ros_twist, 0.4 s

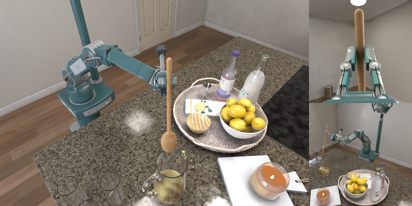R 776 -29 476, 61 -51 61, -64 -77 0, 11. Base. Camera 1030 -324 776, -52 50 -70, 70 71 -1

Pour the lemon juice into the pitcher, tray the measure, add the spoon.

twist: {linear: {x: 0.011, y: 0.002, z: -0.003}, angular: {x: 0.00, y: 0.00, z: 0.00}}
gripper: {position: 0.000}
cmd_vel: {linear: {x: 0.000, y: 0.000}, angular: {z: 0.000}}
